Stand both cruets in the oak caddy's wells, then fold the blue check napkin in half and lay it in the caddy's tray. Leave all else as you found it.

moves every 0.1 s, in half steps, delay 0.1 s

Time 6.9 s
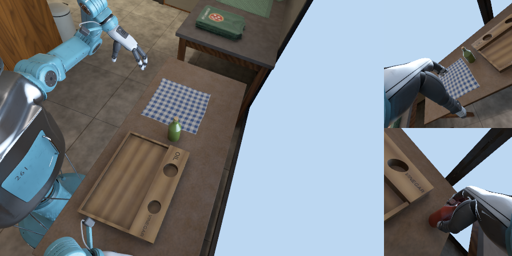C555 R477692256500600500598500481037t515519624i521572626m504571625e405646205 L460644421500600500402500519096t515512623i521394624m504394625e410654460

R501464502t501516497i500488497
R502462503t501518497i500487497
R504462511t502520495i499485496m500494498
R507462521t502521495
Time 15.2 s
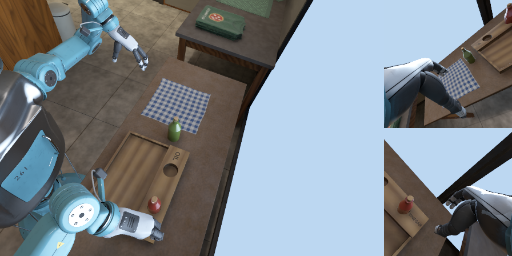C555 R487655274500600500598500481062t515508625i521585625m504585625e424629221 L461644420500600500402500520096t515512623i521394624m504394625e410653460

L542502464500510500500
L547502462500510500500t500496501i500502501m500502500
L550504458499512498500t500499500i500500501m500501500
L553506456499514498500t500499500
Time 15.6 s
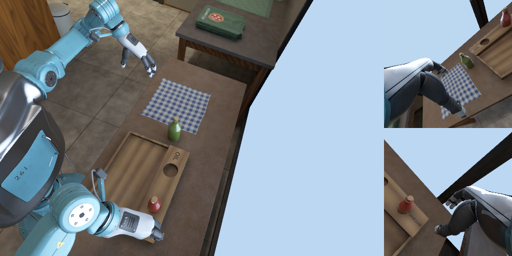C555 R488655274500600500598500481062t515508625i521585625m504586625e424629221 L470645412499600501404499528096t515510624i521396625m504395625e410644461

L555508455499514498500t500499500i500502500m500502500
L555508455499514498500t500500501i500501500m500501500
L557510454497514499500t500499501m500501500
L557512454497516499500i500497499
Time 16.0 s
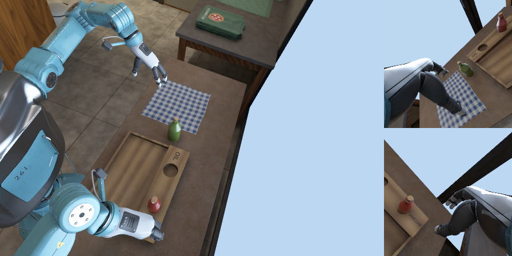C555 R488655274500600500598500481062t515508625i521585625m504586625e424629221 L482646403499600501407499537096t515510624i521401626m504397625e411628459

L557516454499516498500t500499500i500495499m500501500
L554516453499516498500i500497499
L552516454499516498500t500499500i500497499
L550520458499514498500i500501500m500501500
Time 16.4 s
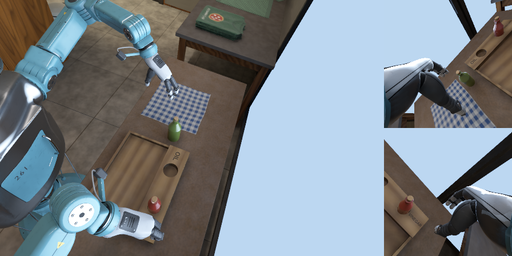C555 R488655274500600500598500481062t515508625i521585625m504586625e424629221 L493650393499600501412499548096t515509624i521398625m504397625e418613452

L547526462499512498500m500502500
L542532464499510498500
L538540469499508498500t500499500i500501500
L534544471499508498500
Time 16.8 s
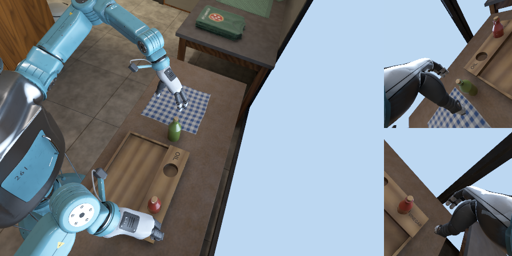C555 R488655274500600500598500481062t515508625i521585625m504586625e424629221 L503656385499600501417499555094t515508624i521399625m504399625e427607445

L531544473497506499500
L526542476497506499500
L521538481499506498500
L515526487
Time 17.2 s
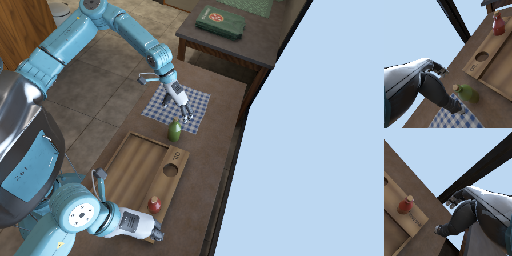C555 R488655274500600500598500481062t515508625i521585625m504586625e424629221 L509665379500600500420500559092t516507624i521400625m504399625e434608440

hold
hold
L498500501
Lt500499500m500501500
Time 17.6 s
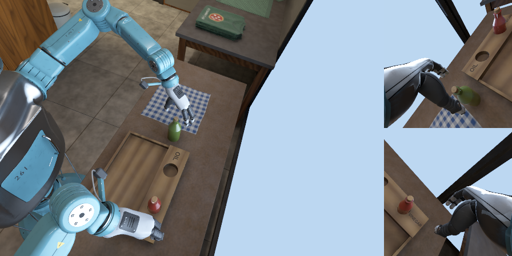C555 R488655274500600500598500481062t515508625i521585625m504586625e424629221 L511667378500600500420500560092t516507624i521400625m504399625e437609438

L500508500i500501500
L500520500t500498500
L498532501t500497501m500501500
L500538500t500493501i500504501m500503500
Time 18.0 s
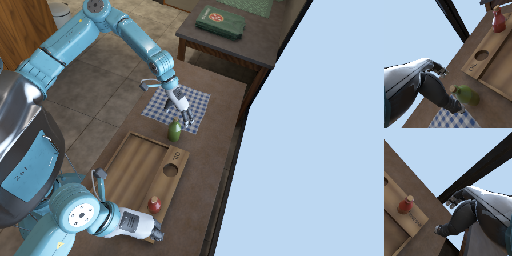C555 R488655274500600500598500481062t515508625i521585625m504586625e424629221 L510670378500600500420500560090t516505624i521401625m504400625e437609438

L500540500t500498500i500501500m500501500
L500544500t500492501i500505501m500502500e510518501
L500546500t499500499i500500499m500503500
L500544500t499498500i500501500m500502500
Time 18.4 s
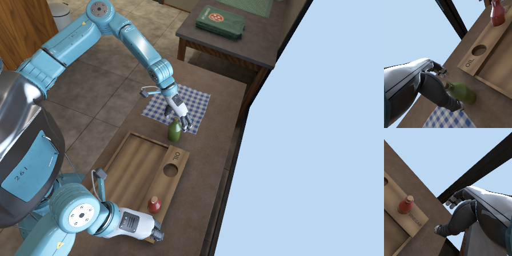C555 R488655274500600500598500481062t515508625i521585625m504586625e424629221 L510679378500600500420500560081t516499625i521404626m504402625e438612438

L500538500t500493500i500504500m500504500
L500532500t500501500i501500500m500501500
L500522500t500494500i500504500m500503500
Lt500505499i500500499m500501500
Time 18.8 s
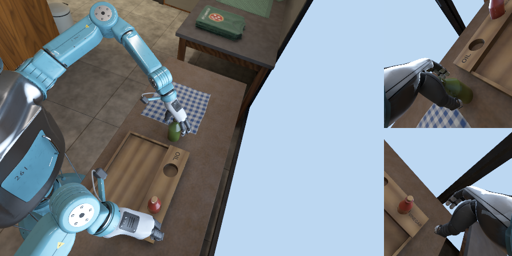C555 R488655274500600500598500481062t515508625i521585625m504586625e424629221 L510687378500600500420500560076t515496625i521406626m504405625e440615438

hold
Lt500502500m500501500
Lt500495500i500505500m500505500
Li500506500
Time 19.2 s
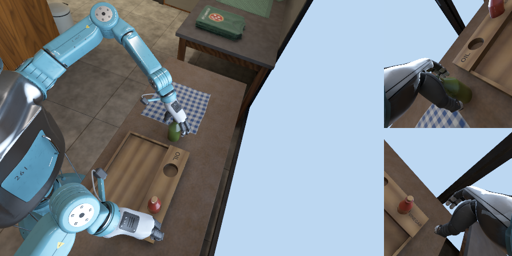C555 R488655274500600500598500481062t515508625i521585625m504586625e424629221 L510688378500600500420500560077t515499624i521407625m504407625e441615438

Li500506500m500505500
Lt500496500i500506500m500505500
Lt500496500i500506500m500505500
Lt500496500i500506500m500505500
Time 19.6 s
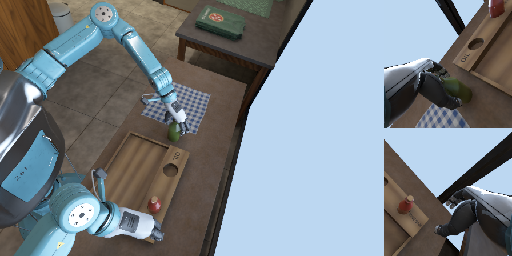C555 R488655274500600500598500481062t515508625i521585625m504586625e424629221 L510688378500600500420500560063t515492624i521415625m504413625e441615438

Lt500496500i500505500m500505500
Lt500496500i500505500m500505500
Lt500501500i500505500m500505500
Lt500501500i500505500m500505500
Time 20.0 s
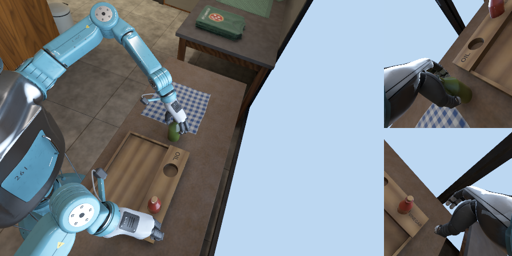C555 R488655274500600500598500481062t515508625i521585625m504586625e424629221 L510688378500600500420500560054t515489624i521421625m504419625e441615438

Li500499500m500505500
Li500499500m500505500
Lt500499500i501500500m499500500
Lt500490499i500507499m500503499
Lt501480498i500513498m500505498
Lt501475496i499516497m500508498
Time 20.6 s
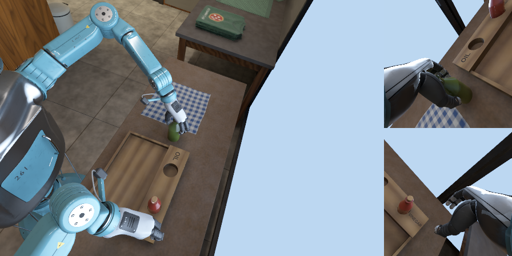C555 R488655274500600500598500481062t515508625i521585625m504586625e424629221 L510688378500600500420500560051t515489624i521423625m504423625e441615438

Lm500508498
L500492500t501475496i499516497m500510498
L500480500t502476496
L502470499
L500466500t502475496
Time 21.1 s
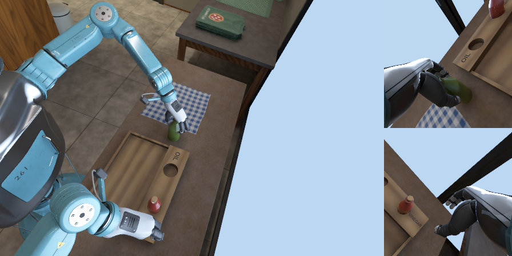C555 R488655274500600500598500481062t515508625i521585625m504586625e424629221 L510686378500600500420500560048t515487624i521424625m503424625e440614438

L499462498
L501460497
L500462496
L499462491
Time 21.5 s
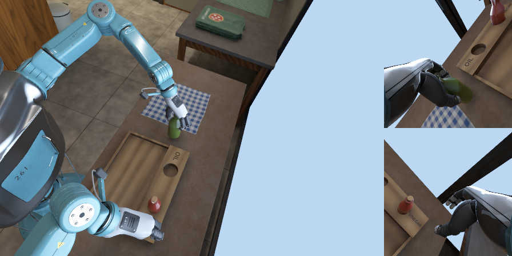C555 R488655274500600500598500481062t515508625i521585625m504586625e424629221 L510679378500600500420500560048t515488624i521424625m503425625e439612438

L498462480
L500462468
L498472460
L497482455
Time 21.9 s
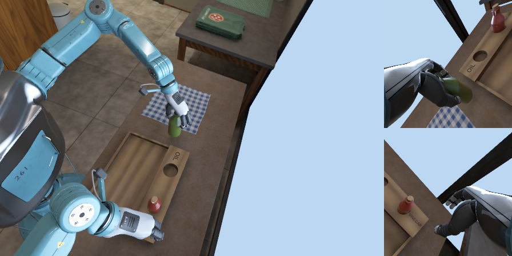C555 R488655274500600500598500481062t515508625i521585625m504586625e424629221 L510671374500600500420500560048t515488624i521424625m503425625e439609436

L496492454
L498496453
L497500451
L496500449e518492467
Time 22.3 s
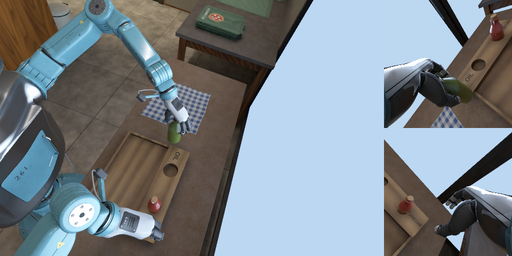C555 R488655274500600500598500481062t515508625i521585625m504586625e424629221 L510669364500600500420500560048t515488624i521424625m503425625e442605430

Re497494499 L496500449e521502472
L496500449e524508473
L496500449e524508473
L495502452e524512473
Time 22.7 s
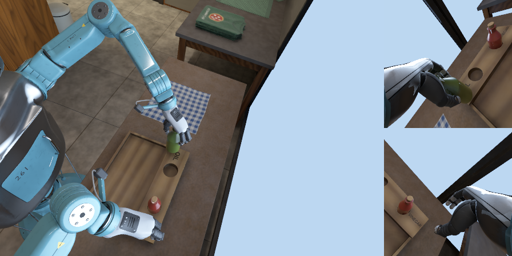C555 R488655274500600500598500481062t515508625i521585625m504586625e424628221 L509670353500600500420500560048t515488624i521424625m503424625e446604423

L498502453e523512475
L498504457e521516476
L499504462e520518479
L498506464
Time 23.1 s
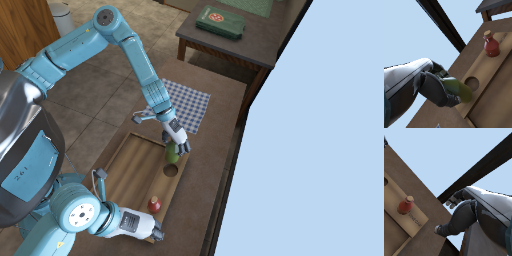C555 R488655274500600500598500481062t515508625i521585625m504586625e424628221 L509671343500600500420500560048t515488624i521424625m503424625e451607418

L500506468
L497514471
L499516478e514518485
L501516481e517530493
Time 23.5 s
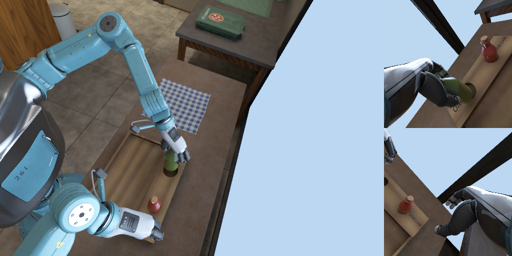C555 R488655274500600500598500481062t515508625i521585625m504586625e424628221 L508673336500600500420500560048t515488624i521424625m503424625e454608413

L500512488t500475496m501509498
L499502494
hold
hold
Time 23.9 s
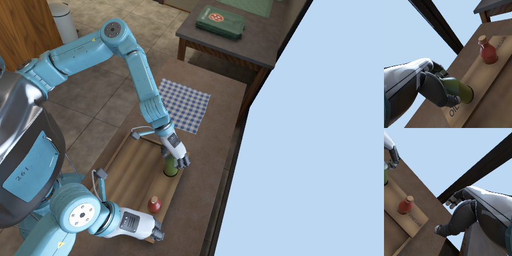C555 R488655274500600500598500481062t515508625i521585625m504586625e424629221 L508676333500600500420500560048t515487624i521424625m504424625e456612412

hold
L500498500
L500500500
L500502500
L500504500
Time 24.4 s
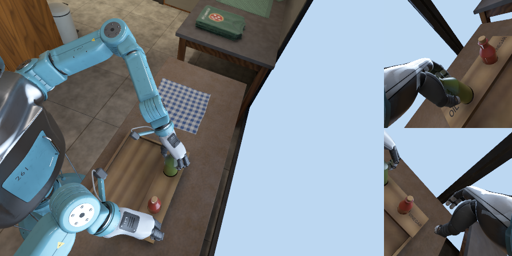C555 R488655274500600500598500481062t515508625i521585625m504586625e424629221 L508676333500600500420500560048t514487624i521424625m504424625e456612411

L500506500
L500508500t502475495
L498508501
L498510501e504510502
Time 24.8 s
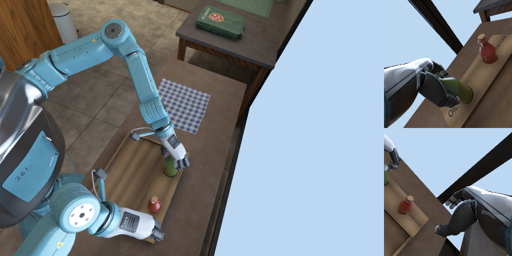C555 R488655274500600500598500481062t515508625i521585625m504586625e424629221 L509678333500600500420500560048t514487624i521424625m504424625e456613411

L500510500
L500510500
L500510500
L500512500
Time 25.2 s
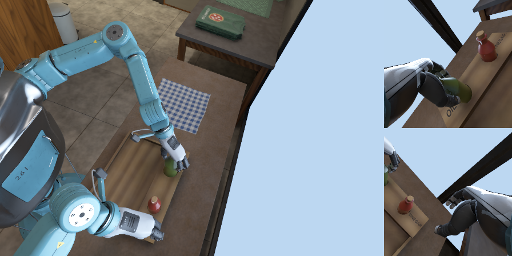C555 R488655274500600500598500481062t515508625i521585625m504586625e424628221 L509680333500600500420500560048t515487624i521424625m504424626e457615412

L500510500
L500508500
L499506498
L500504500
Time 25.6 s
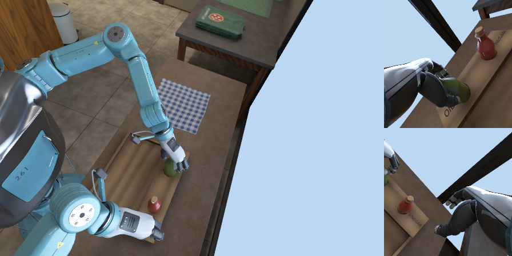C555 R488655274500600500598500481062t515508625i521585625m504586625e424628221 L509683333500600500420500560048t515487624i521424625m504424626e458616411

L500502500t503475496i499516497
hold
hold
L498502501t501487499i499508499m500505499
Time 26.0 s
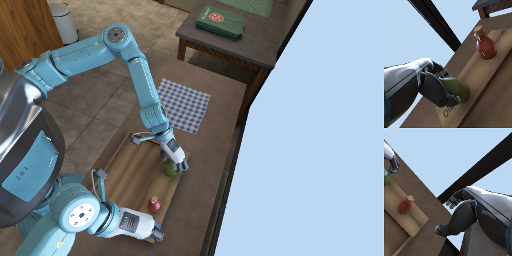C555 R488655274500600500598500481062t515508625i521585625m504586625e424628221 L509683333500600500420500560048t516487624i521424625m504424626e458616411

Lt499500500i500501500m500499500
Lt499501500i500499500
Lt499501500i500498500m500498500
Lt499502500i500498500m500498500
L501500502t499502500i500498500m500497500
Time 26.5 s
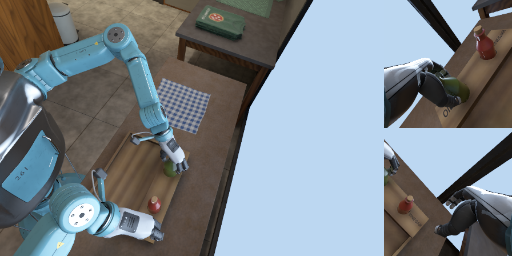C555 R488655274500600500598500481062t515508625i521585625m504586625e424628221 L508684333500600500420500560053t516489625i522422625m504422626e458616411

Lt500507500i500491500m500491500
Lt500511500i500486500m500486500
Lt500513500i500484500m500484500
Lt500508500
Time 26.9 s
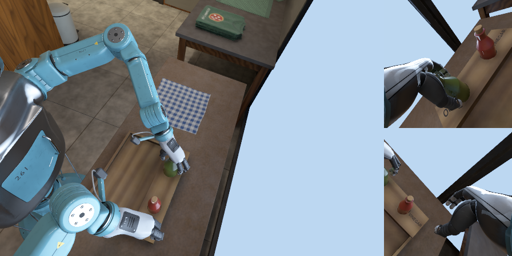C555 R488655274500600500598500481062t515508625i521585625m504586625e424628221 L509684333500600500420500560072t515498625i522411626m503411626e458616411

hold
hold
L500492500
L500476500m501500500
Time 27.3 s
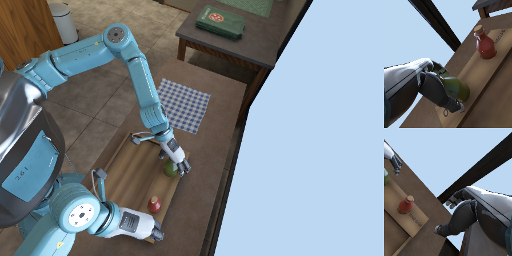C555 R488655274500600500598500481062t515508625i521585625m504586625e424628221 L509683333500600500420500560085t515504625i522403625m503403626e458616411

L500462500e494490506
L500454500
L500450500
L500446500
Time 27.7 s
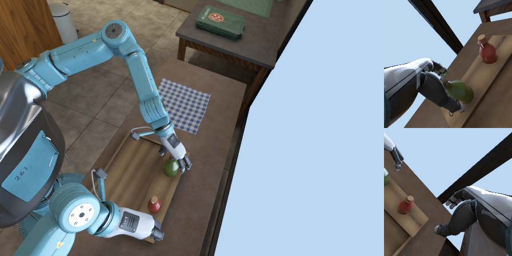C555 R488655274500600500598500481062t515508625i521585625m504586625e424628221 L508675333500600500420500560085t515503625i522403625m504403626e457614412

L501444502500498500500i499501500
L501442506500494500500t500494501i499504501m500502500
L501446518500490500500t500496500i500504500m500504500
L501454534500484500500
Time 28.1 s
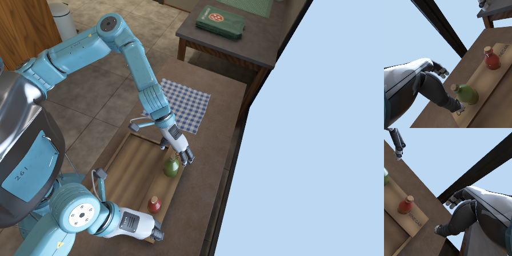C555 R488655274500600500598500481062t515508625i521585625m504586625e424628221 L509663334500600500418501558081t515501625i521405626m504404626e454609412

L503466545501480502500t500499499i500502499m500504499
L503480545501478502500t500498500i500503500m500504500
L503490545500478500500t500497500i500505500m500505500e487498526
L501496546500480500500t500496500m500504500
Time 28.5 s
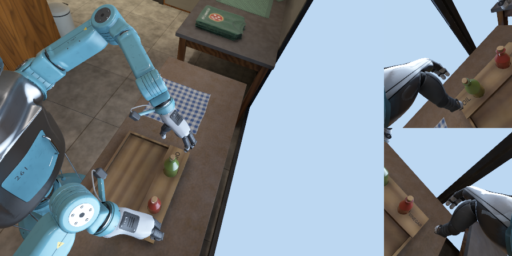C555 R488655274500600500598500481062t515508625i521585625m504586625e424628221 L509657343500600500411500545074t515498625i521409625m504409625e450605417

L501498541500482500500i500504500m500504500
L502498536502484499500t500497500i500503500
L502498524502490499500t500501500i500501500m500501500
L500500512t500494500i500504500m500502500
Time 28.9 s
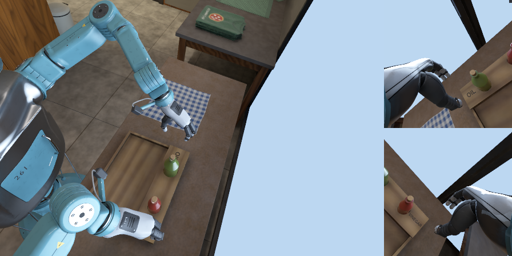C555 R488655274500600500598500481062t515508625i521585625m504586625e424628221 L509656352501600500406501533066t515495625i521414625m504414625e447605422

Lt500499500i500501500m500501500
Lt500497500i500502500m500502500
Li500499500m499500500
B500502500
B500509500
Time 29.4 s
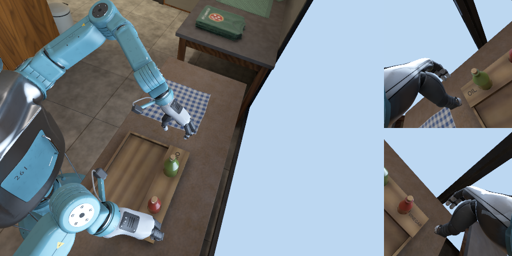C555 R488655274500600500598500481062t515508625i521585625m504586625e424628221 L509656353500600500405500533061t515492625i521416626m504415625e447605423

L501500502i500499500 B499518500
B498528500
B498537500
B498545500
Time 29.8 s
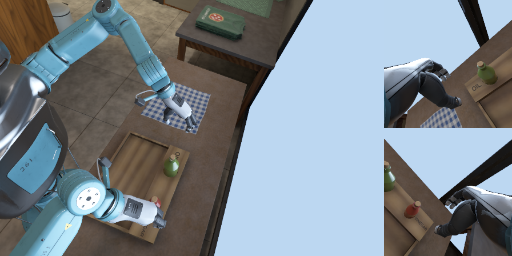C555 R489655283500600500598500481062t515508625i521585625m504586625e425628228 L511656362500600500405500533062t515492625i521415626m504415625e448605430

B498551500
B498557500
B498561500
B497564500
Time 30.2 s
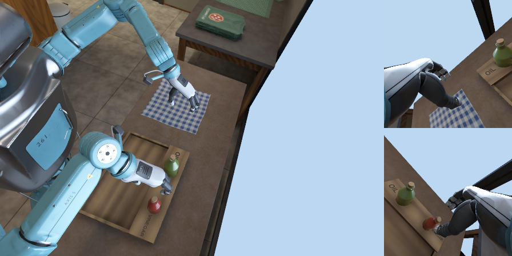C555 R493655307500600500598500481062t515508625i521585625m504586625e428628251 L514656385500600500405500533062t515492625i521415626m504415625e451605452

B497566500
B497567500
B497565500
B497563500
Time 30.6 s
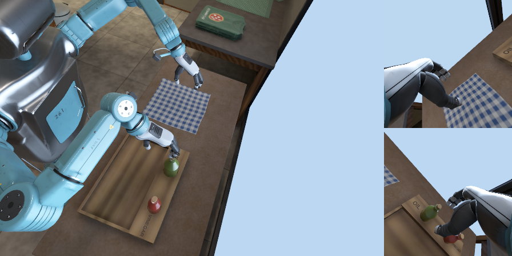C555 R497655337500600500598500481062t515508625i521585625m504586625e432628280 L519656415500600500405500533062t515492625i521415626m504415625e456605481

B497559500
B498554500
B498547500
B498540500
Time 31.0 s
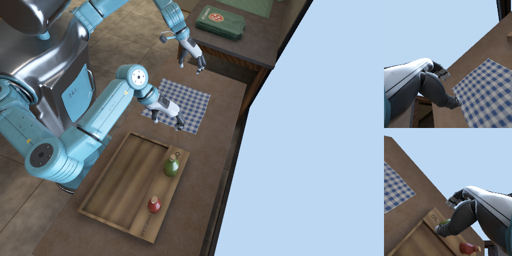C555 R501655362500600500598500481062t515508625i521585625m504586625e436628306 L523656441500600500405500533062t515492625i521415626m504415625e460605508

B499532500
B499523500
B499514500
Lm501500500
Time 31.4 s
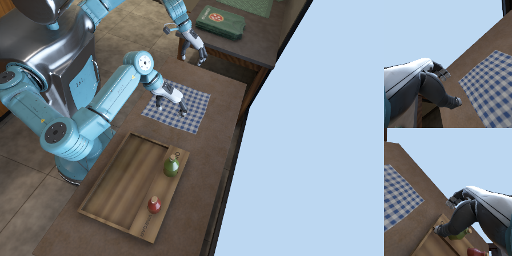C555 R503655375500600500598500481062t515508625i521585625m504586625e439628321 L525656454500600500405500533062t515492625i521415626m504415625e462605523

hold
hold
hold
hold
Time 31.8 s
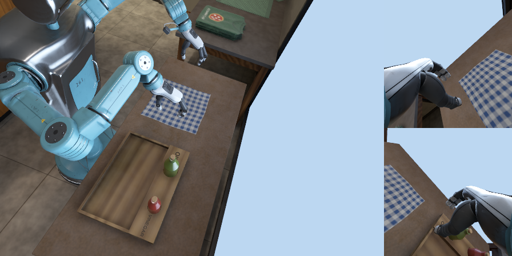C555 R503655375500600500598500481062t515508625i521585625m504586625e439628322 L525656453500600500405500533062t515492625i521415626m504415625e462605524

hold
hold
R502510512500502500500 L500512500
R503518526t500501500i500499500 L498524501
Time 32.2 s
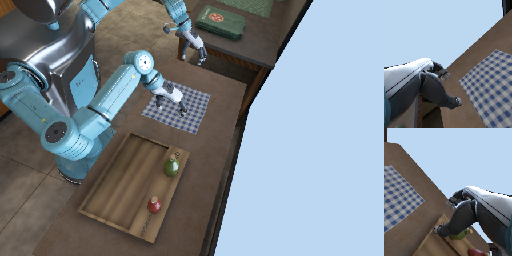C555 R503655376500600500598500480062t515508625i521585625m504586625e439628322 L525656454500600500405500533062t515492625i521415626m504415625e462605524

R504526535500504500500m500499500 L497532502t500496500i500503500m500502500
R503530537500504500500i500498500m500498500 L496536500t500499500i500502500
R503536542500504500500t500504500i500497500 L497540499t500497500i500502500
R503538542500506500500t500502500i500498500m500498500 L497544499t500492500i500505500m500503500
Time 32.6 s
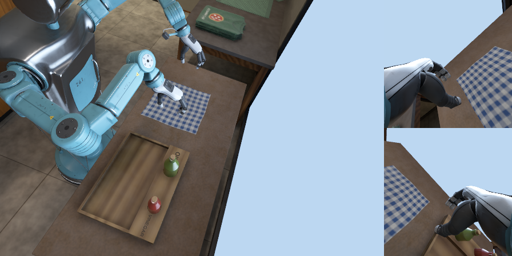C555 R504661383500600500598500478060t515509625i521584625m504584625e442630326 L524664454500600500405500533058t515490625i521416626m505416625e463607524

R503542542500506500500t500503500i500498500 L499548498t500499500i500501500m500501500
R503546542500506500500t500507500i500495500m500497500 L497550499t500496500i500504500m500503500
R504550539500506500500t500501500i500499500m500499500 L497552499t500503500i500499500m500501500
R505552536500506500500t500505500i500496500m500497500 L499552498t500501500i500501500
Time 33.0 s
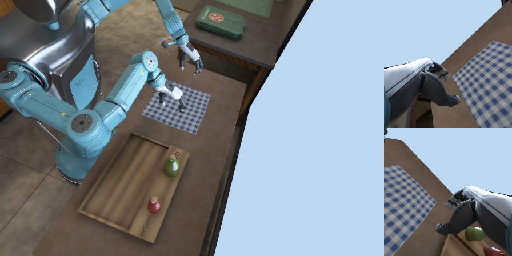C555 R504671392500600500596500474052t515514625i521580625m504582626e447634333 L523674454500600500405500533052t515486625i521420626m505418625e465610524

R504554532500506500500t500498500i500501500m500499500e515520526 L499552498i500499500e513526499
R503556529502506499500t500499500m500498500 L500552500i500501500
R501554522i500501500 L500550500t500495500i500503500m500502500
R501554518500504500500t500500499 L499550498t500499500i500501500
